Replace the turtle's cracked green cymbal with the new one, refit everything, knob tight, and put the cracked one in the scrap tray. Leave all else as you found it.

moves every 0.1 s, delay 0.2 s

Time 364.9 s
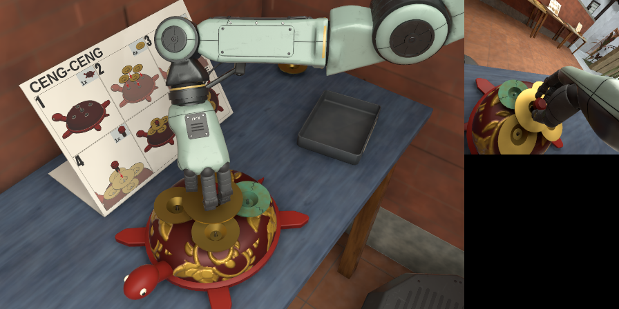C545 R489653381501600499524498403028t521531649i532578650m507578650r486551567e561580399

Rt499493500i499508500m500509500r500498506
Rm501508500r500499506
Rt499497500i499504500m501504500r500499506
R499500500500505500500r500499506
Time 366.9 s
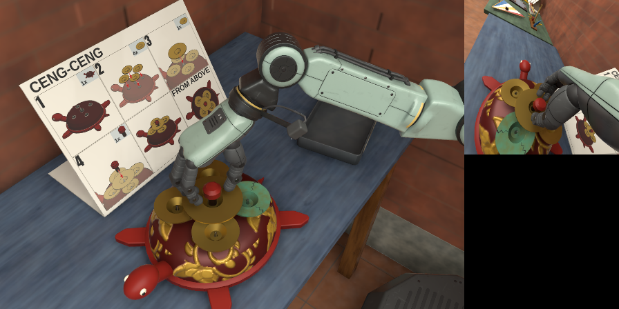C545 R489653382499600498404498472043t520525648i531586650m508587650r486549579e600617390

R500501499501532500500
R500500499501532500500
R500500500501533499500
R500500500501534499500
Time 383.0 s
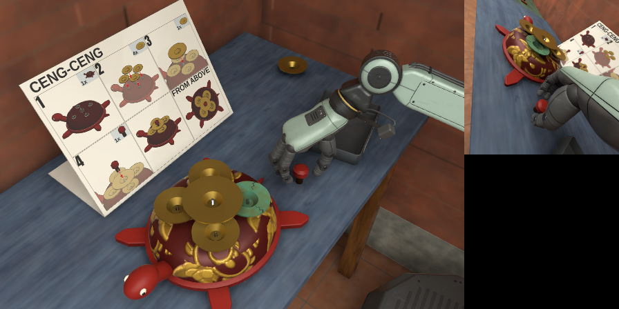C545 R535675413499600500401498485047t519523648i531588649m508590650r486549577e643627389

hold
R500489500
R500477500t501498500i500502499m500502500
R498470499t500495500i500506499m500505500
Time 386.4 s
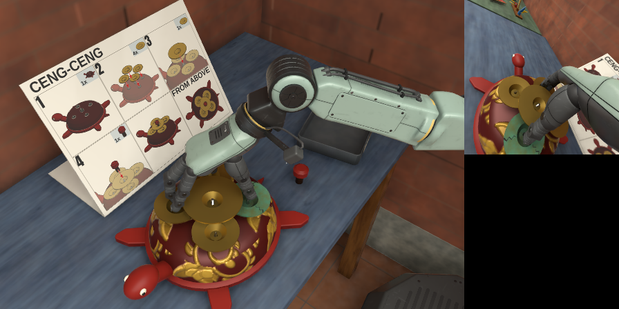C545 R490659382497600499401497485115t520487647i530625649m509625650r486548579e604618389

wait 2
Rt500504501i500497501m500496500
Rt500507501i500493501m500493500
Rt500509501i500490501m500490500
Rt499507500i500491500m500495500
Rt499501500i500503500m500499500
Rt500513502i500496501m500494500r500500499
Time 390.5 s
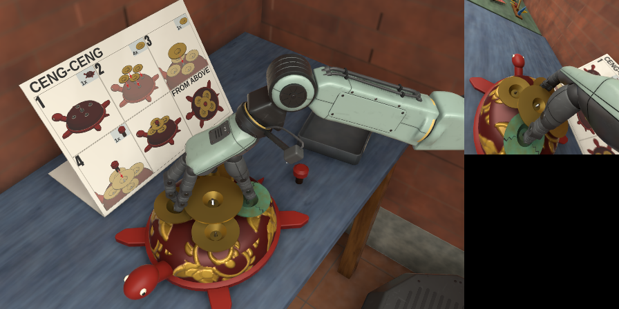C545 R490658382496600499401496485112t520490648i530620651m508622650r486548579e604618389

Rt500512503i499494502m500494501r500501499
Rt500526503i499484502m500486500r500500497
Rt501537501i499479502m499481499r500500496
Ri499483502m499481500r500500496
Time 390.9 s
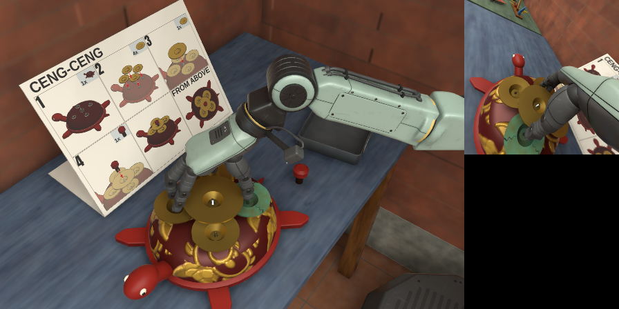C545 R490659382497600499401497485107t519494649i531622650m508619650r486548579e604619389

Rr500500497
Rr500500497
Rm500481499r500501497
hold
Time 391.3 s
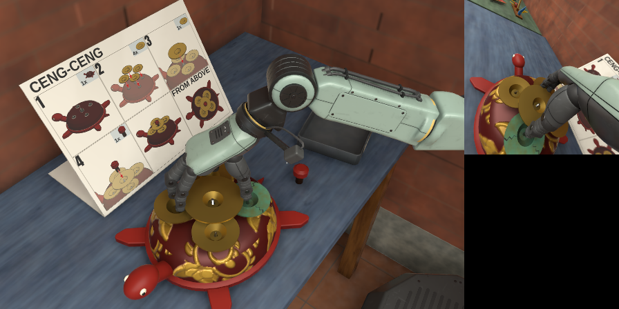C545 R490659382497600500401497485102t520496649i530618650m508618650r486548574e604619389

Rr500501497
hold
Rt500517502i500492501m500491500r500500499
Rt500501500i500501500m500500501r500500502
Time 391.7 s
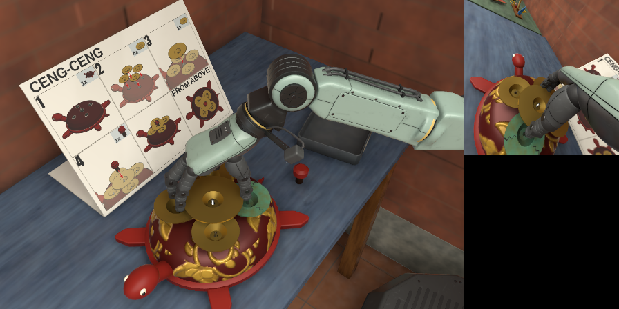C545 R490659382497600500401497485102t520496649i530618650m508617650r486549571e604619389

Rt500499500m500501500
hold
Rt500500501i500500501m500501500
Rt500500501i500501500
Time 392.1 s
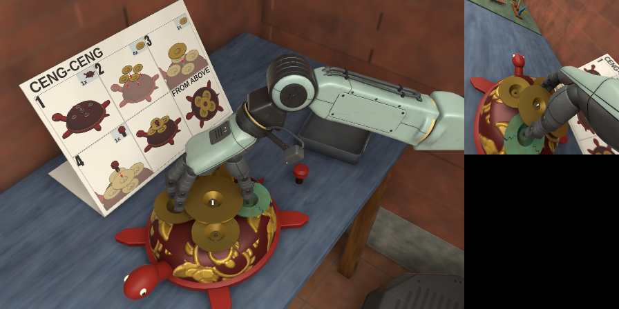C545 R490659382497600500401497485107t519494649i531620650m508619650r486550572e604619389

Rt500496499i500504499m500505500
Rt500494498m500506500r500499504
Rt500494498i500506498r500499505
Ri500506498m500502500r500499506
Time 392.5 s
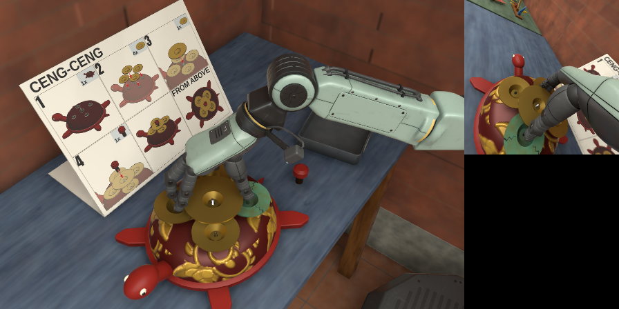C545 R490658382496600499401496485111t519491649i530620651m508622650r486550572e604618389

Rt500498500i500506498
Ri500503499r500500503
hold
hold
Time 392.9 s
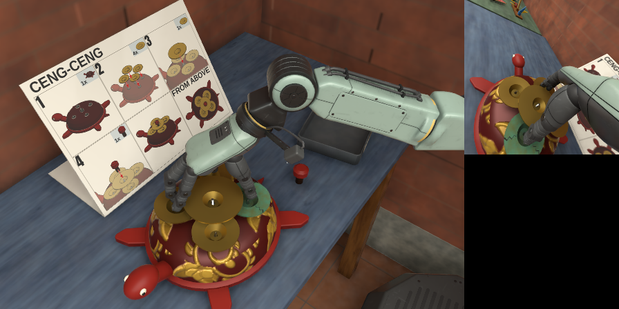C545 R490658382497600499401496485115t519486647i530624649m508626650r486548578e604619389

Rt500504501i500497501m500496500
Rt500507502i500494501m500493500
Rt500510501i500491500m500490500
Rt500507501i500494500m500501500
Rt500507502i500499500m500499500r500500499
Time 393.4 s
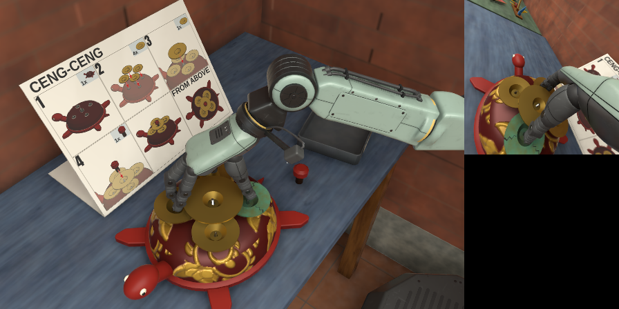C545 R490659382497600499401497485113t520490648i530621651m508622650r486548580e604619389

Rt501520504i500494502m500492500r500500496
Rt501532504i499486504m500484500
Ri499484504r500500496
Rt500531502i499481502m500483500r500500497
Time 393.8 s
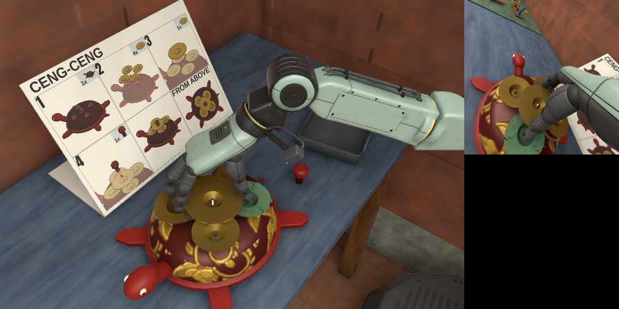C545 R490658382497600500401497485106t519495650i530620650m508620650r486548578e604619389

Ri499481502r500500497
Rr500501497
Rt501532502i499483502r500501497
hold
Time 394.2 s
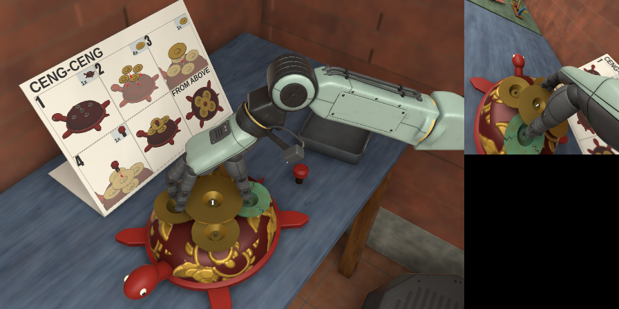C545 R490658382497600499401497485103t519496650i530618651m508618650r486549574e604618389

Rr500501497
hold
R500497500
R500493500r500501498
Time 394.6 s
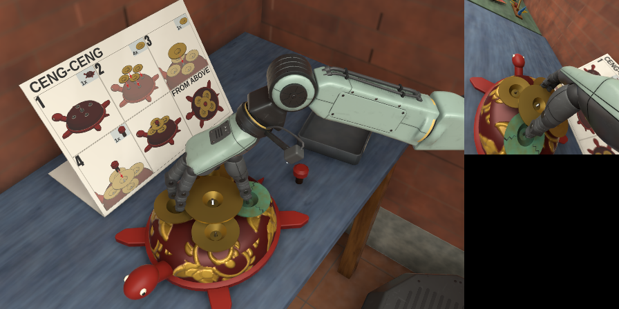C545 R490658382497600500401497485103t519496650i530618651m508618650r486550570e604619389

R499492500
Rt501526498i500486501m500487499
R503501500t501512497i500488500m500489499r500501499
Rt501510497i500488500
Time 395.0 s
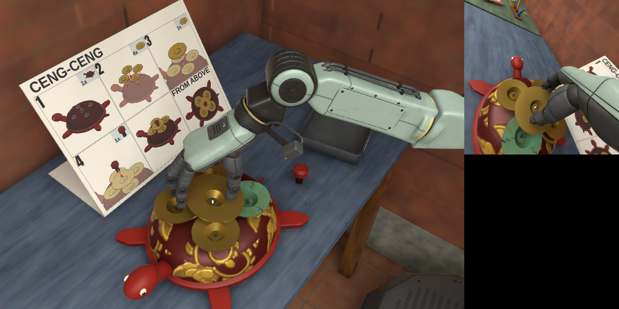C545 R489656382496600499401496485067t520523652i530610652m508608650r486551568e604618389

Rt502521492i499470496m499472496
Rt501511495i499475497m499477497r500501499
Rt500500498i500481498m500484498
Rt499486503i500494500m500502501r500499500
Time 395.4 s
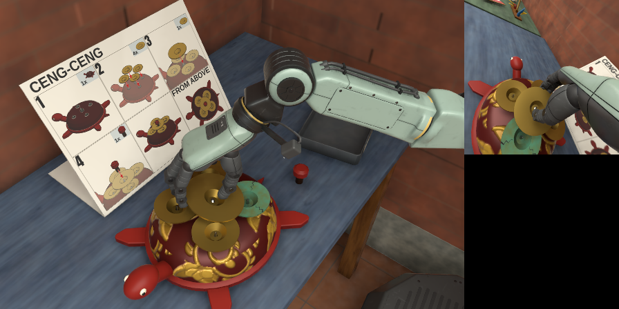C545 R488656382497600499401497485038t521539647i531599651m508594649r486552567e603618389

R502500501t498471505i501518503m501520503r500498505
Rt499459503i500532501m500534502r500497508
Rt499457500i500533498m500534500r500497511
Rt500455496i500521497
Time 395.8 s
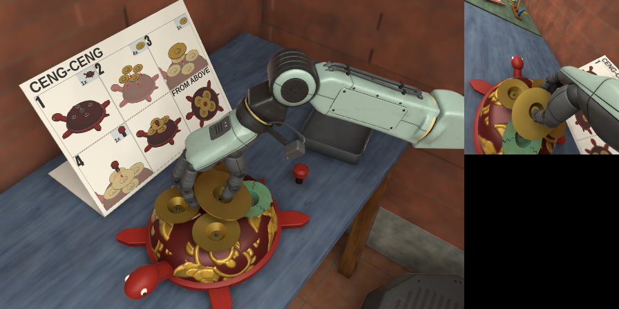C545 R490656382496600499401496485049t520530649i531597652m508597650r486551569e604618389

Rt501453490i500509498m500509499r500499506
Rt502452487
Rt500482494
Rt499505502
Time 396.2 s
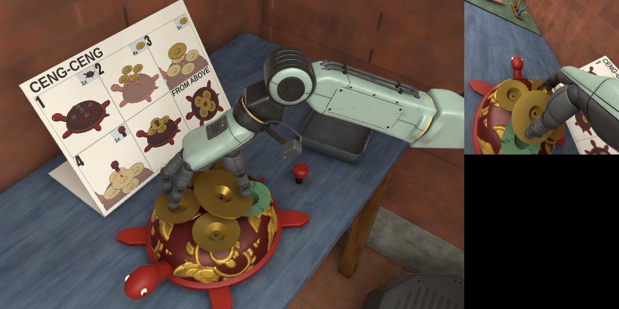C545 R490656382497600500401497485115t520485647i531626649m508625650r486548579e603618389

Rt499513506
Rt500511504
Rt500507503
Rt500506502
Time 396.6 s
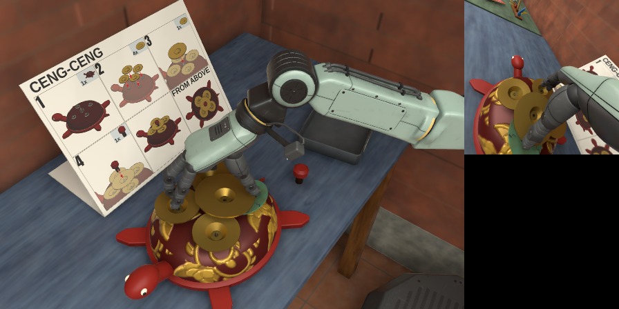C545 R490657382497600500401497485115t519482646i531626649m508625650r486548580e604618389

hold
hold
R500494500t501503501
R500489500
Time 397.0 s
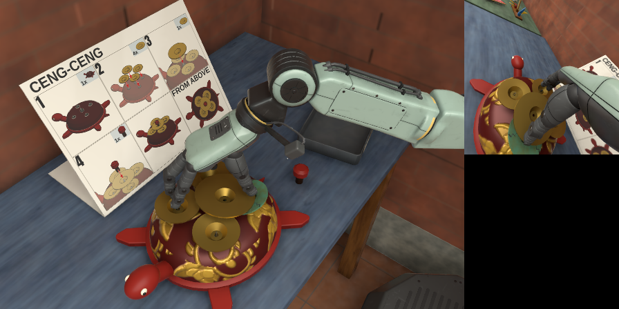C545 R490656382497600500401497485115t519487647i531626649m508625650r486548580e604618389

R500491500t501500500
Rt500498500
hold
hold
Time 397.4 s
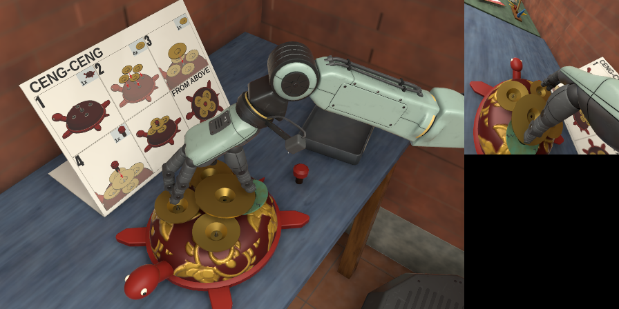C545 R490653382496600500401496485115t520489648i531626649m508625650r486548580e603618389

R501495500499495501500t500504501i500494501m500496500
R502491501499490501500t500508501i500491501m500493500
R503492502500487501500t500511501i500489500m500490500
R503496502500484501500t499511500i500490500m500489500
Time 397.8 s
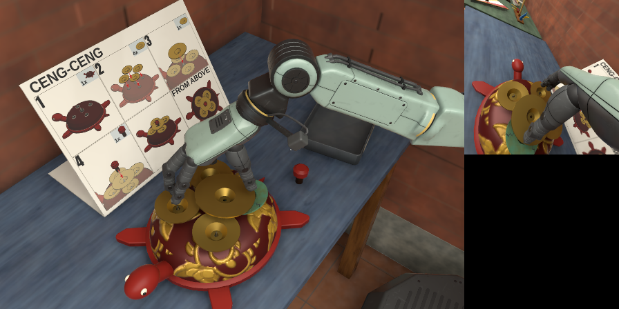C545 R490652382496600499402496480114t520490648i531622650m508624650r486548580e603618389

R504499502499482501500t499511500i500490500m500489500
R504500502499482502500t499504500i500495500m500495500
R504500502499482502500t500504500i500496500m500495500
R504500502499482501500t501500500i500502500m500501500
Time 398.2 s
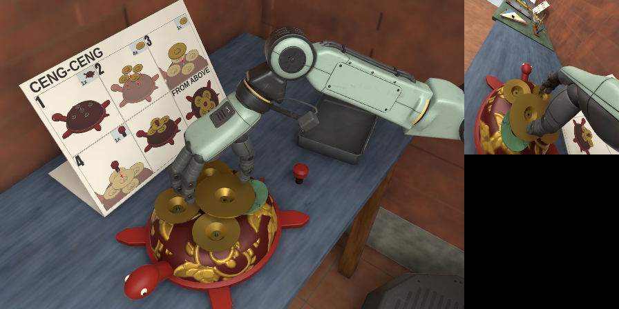C545 R491650382494600497410494456087t519504649i531608650m508610650r486548580e602617392

R503500502498482501500t500496500i500506500m500504500
R503501502498482501500t500488500i500512501m500512501
R503501503499482501500t500484498i500511500m500515500
R504501503499482501500t500487499i500511499m500512500
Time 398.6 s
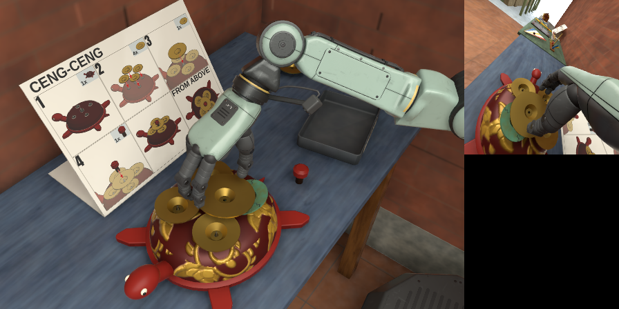C545 R493650383493600494426490433090t519502649i531611650m508612650r486548580e599616395

R504501502498482500500
R503501502498482500500
R502504502499485500500
R502507501499490500500
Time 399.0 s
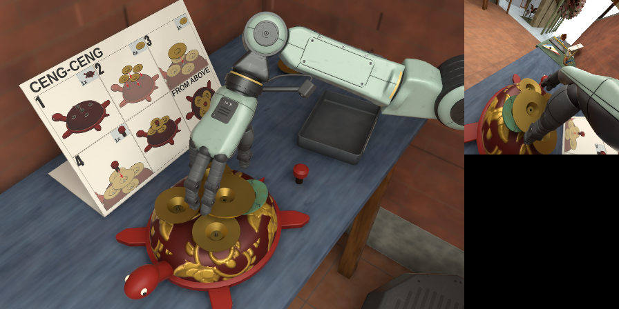C545 R494651384494599490447488416115t519487647i531625649m508625650r486548580e593612399

R501505500499495500500
hold
hold
R500505500
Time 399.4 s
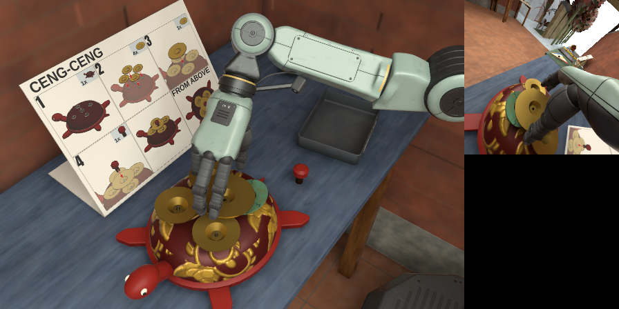C545 R495653384495599488459487410115t519487647i531625649m508625650r486548580e589609401

R501511501
R501512500
R500510500
hold
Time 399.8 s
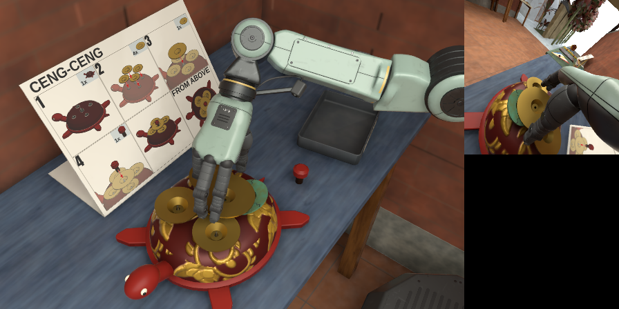C545 R495656384495599488459487410115t519487647i531625649m508626650r486548580e589609401

R500502500
hold
hold
R499500499
hold
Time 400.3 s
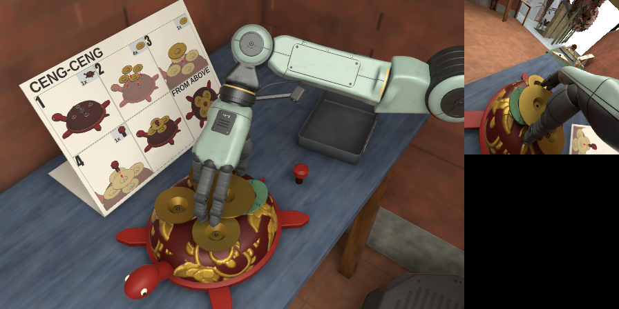C545 R495658384495599488459487410115t519487647i531625649m508626650r486548580e590609401

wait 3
Rt500508501i500494501m500497500
Rt500509501i500491501m500493500
R500500499t500508501m500490500
Rt500501500i500496500m500490500
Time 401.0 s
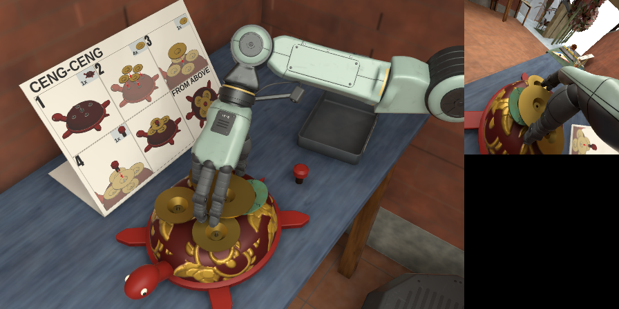C545 R495658384495599488459487410115t519488648i531624650m508625650r486548580e589609400

Rt500513502i500496501m500497500r500500498
Rt501528503i499491502m500493501r500500496
Rt502540501i499486502m500488500
Rt502536501i499484502m500485500r500500496
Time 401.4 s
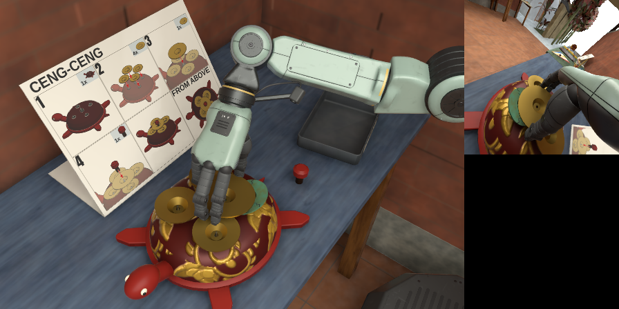C545 R495658384495599488459487410105t519493648i531617650m508617650r486548580e589609400

Rt501535500i499481502m500483500r500500497
Rr500500497
Ri498481502r500501497
Rr500501497
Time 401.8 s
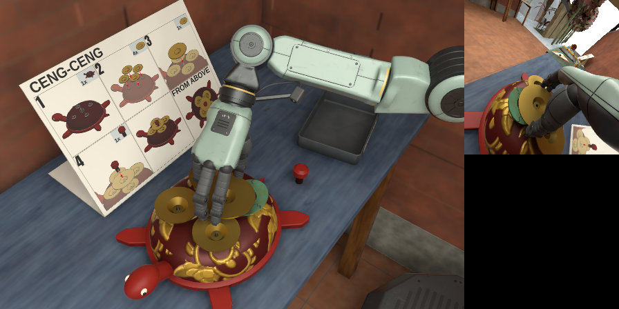C545 R495658384495599488459487410102t520497649i531618650m508619650r486548575e590609400

hold
Rr500501497
hold
R500498500
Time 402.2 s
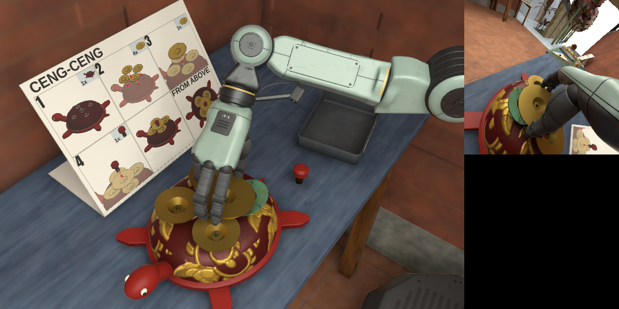C545 R495658384495599488459487410102t519497649i531618650m507618650r486549571e590609400

R500496500m501484500r500501498
R499494500
R500493500
R500494500
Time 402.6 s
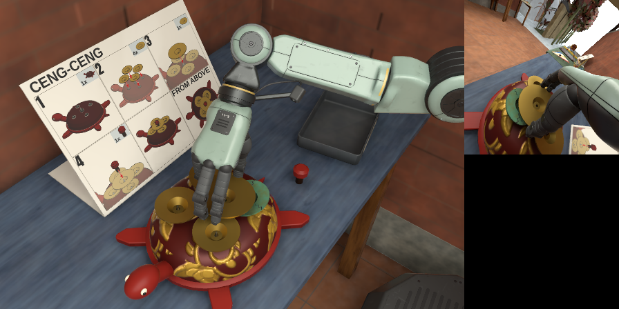C545 R495657384495599488459487410102t519497649i531618650m507618650r486551568e590609400

hold
R500498501
hold
hold
hold
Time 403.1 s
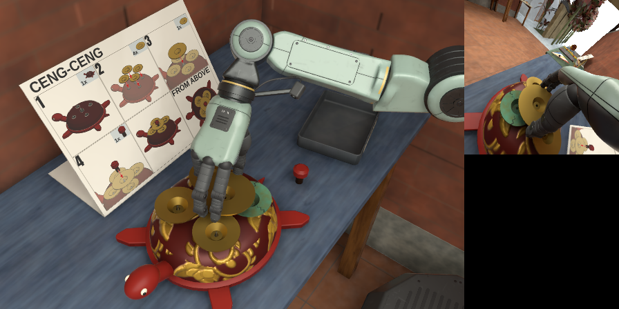C545 R495656384495599488459487410102t519497649i531618650m507618650r486551567e589609400

R500490500
R500482502500502500500
R503479511501507500500
R507481521501512499500
R510485530501516499500
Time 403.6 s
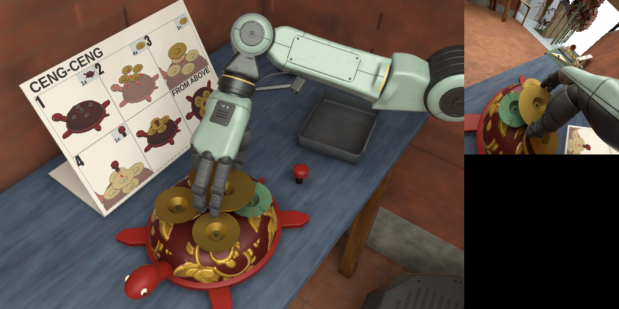C545 R494652384494599488458487410102t519497649i531618650m507618650r486551567e589609401

R511491536501517499500
R512499539501517499500
R511502539501517499500t502535500i497481502r500501500
R511505537501517499500
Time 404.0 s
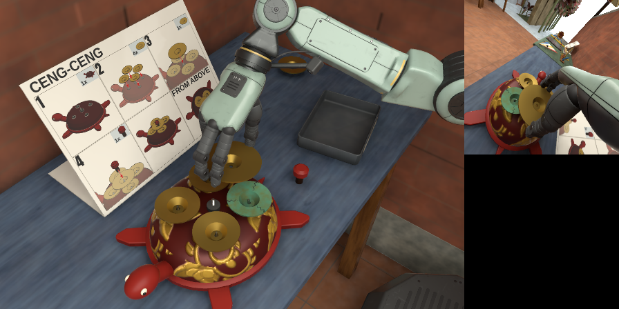C545 R498646397493599491439489422102t519497649i531618650m507618650r486551567e596613403

R511507535501517499500
R511510535502518499500
R510513535502518498500
R510516535501517498500
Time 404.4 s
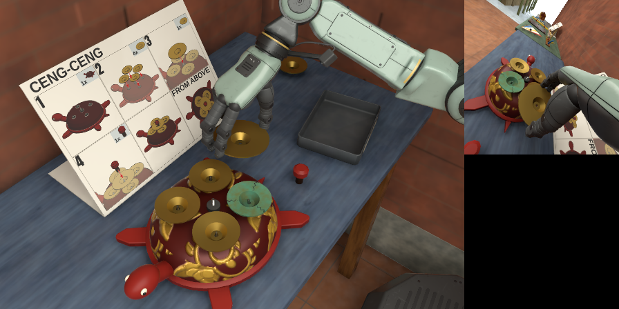C545 R503648413493600494420490440102t519497649i531618650m507618650r486552567e604617406

R510518534501517499500
R509521532501517499500
R508525529501517499500
R507529525501517499500
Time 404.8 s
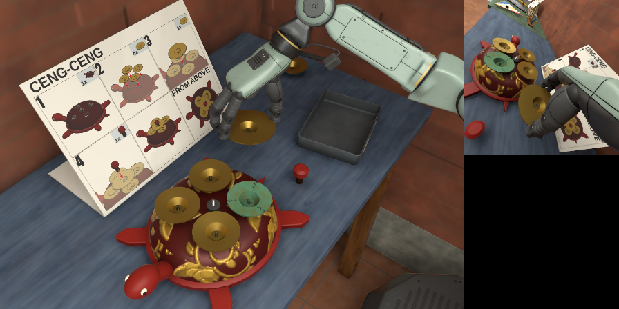C545 R507655429494600496407493464102t519497649i531618650m507618650r486552567e611619406

R505533519501517498500
R503533513501516499500
R501530508501514499500
R501523503501508500500
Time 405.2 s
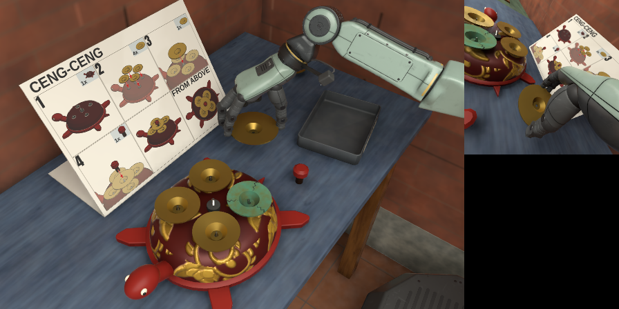C545 R511668440496600498401496489102t519497649i531618650m507618650r486552567e615621406

R501515500t501526501i498485502m502488500
R500508499501500500500t500509501i499495501m501496500
R499502499t500499500i500501500m500501500
hold
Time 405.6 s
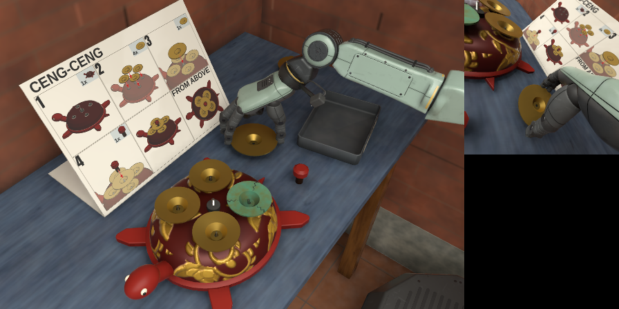C545 R511679443496600499400496502102t519497649i531618650m507618650r486552567e617622404

Ri500501500m500501500
Rt500500501i500501500m500501500
Rt500498500i500502500m500503500
Rt501494499i500505499m500506500r500499503
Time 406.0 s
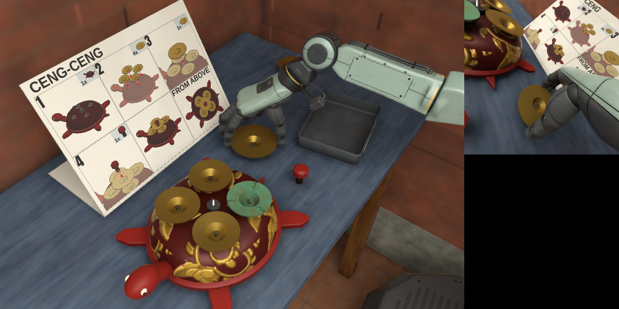C545 R511679443496600500400496502107t519494649i531620650m507620650r486552567e617622404

Rt501493498r500499506
Rt500495499m501503500r500499506
Rr500499507
Rr500499506
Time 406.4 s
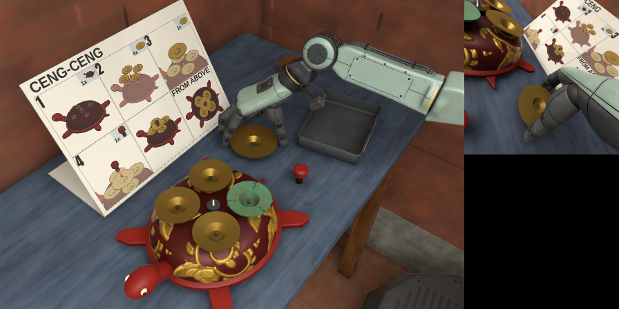C545 R511679442496600500400496502115t520488648i531624649m507626650r486551572e617622404

Rr500498505
hold
hold
R500490500r500500501
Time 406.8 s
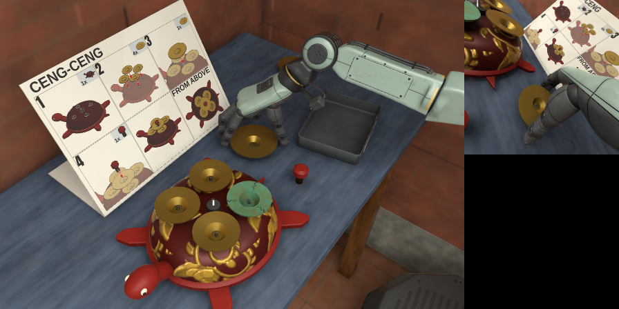C545 R511679442496600500400496502115t519487648i531625649m508626650r486549579e617622404

R500478499500503500500t500502501i500499501m500498500
R499469493500511500500
R499465486500519500500i500497501m500499500
R498468478500523499500t500502501m500497500
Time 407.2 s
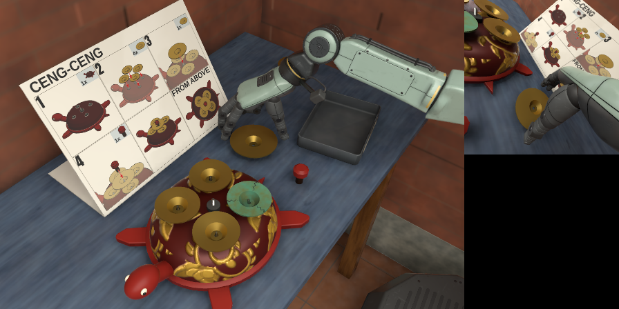C545 R511673442496600500400496506115t519489648i531625649m508625650r486549580e618622404

R496474472500523499500t500505501i500497501m500499500r500500499
R496479468500523500500t500503501i500499500r500499500
R496482465500524500500i500497500m500497500
R496483462500525499500t500502501i500499500m500498500
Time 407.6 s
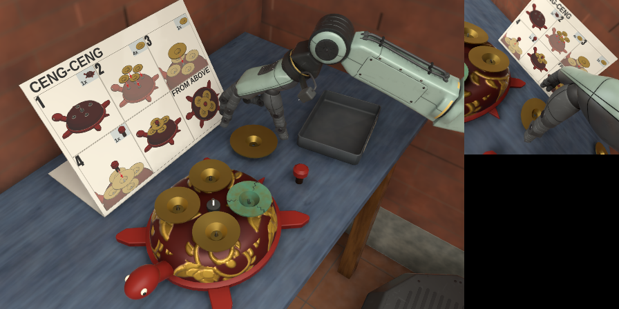C545 R510660432496600501408496539112t519492649i531622650m508623650r486549579e620623397

R496485458500526499500t500511502i499495501m500493500r500501497
R495487455500526499500t500501500i500499500m500499500r500501500
R495490452500527499500t500500499i500497500m500496500
R495493449500529499500i500499499m500497500r500500502
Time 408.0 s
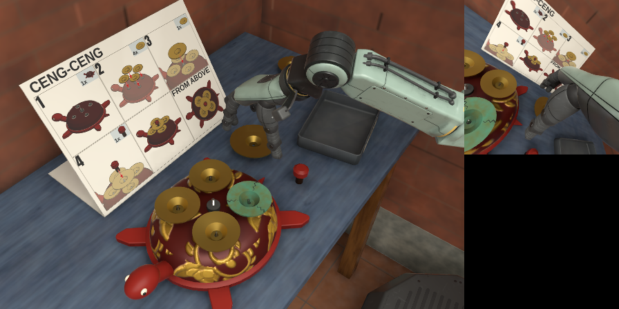C545 R509653414497600502430496572101t520498650i531618651m508618650r486548578e617623391

R496497447500530499500i500498500
R496502450499528499500t500501499
R496507459499523499500t500505501i500498500m500497500r500500499
R498512476499515498500t500499500i500502500m500500499r500499500
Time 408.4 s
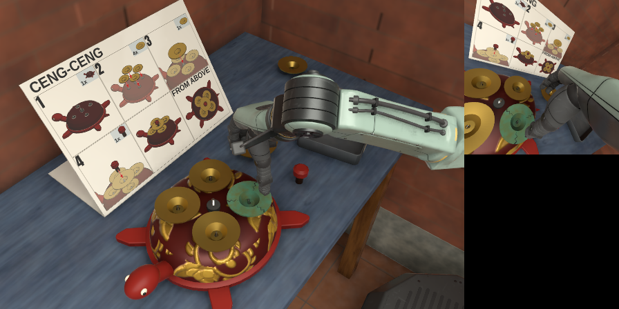C545 R507650392497600503468496595101t520496649i531616650m508615650r486549580e605619381

R499513490499508498500t499500500m500500499
R500508498t500510501i500497501m500495500r500500499
Rt500522501i499489501m500490500r500500496
Rt501530500i499485501m500486500
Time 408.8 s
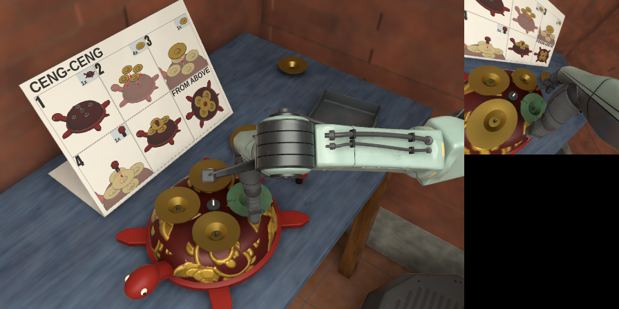C545 R507655383499600503488497599100t519497649i531617650m508614649r486548580e596614374

R500501499500500500500t500491498i500503498m500505500r500500502
Ri501508498r500500503
R500500500
Rm500504500
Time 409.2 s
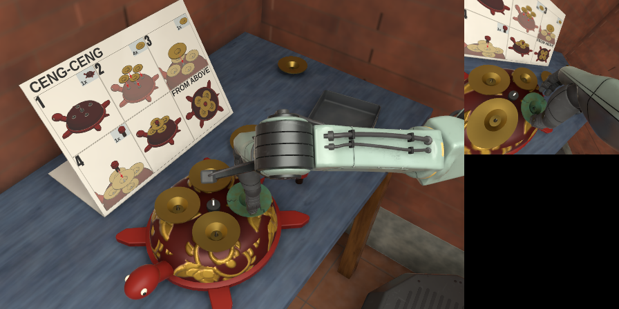C545 R507655383499600503488497599076t520513650i530609651m508608650r486548578e596613374

R500501501
R500506501
R501511501
R501512501
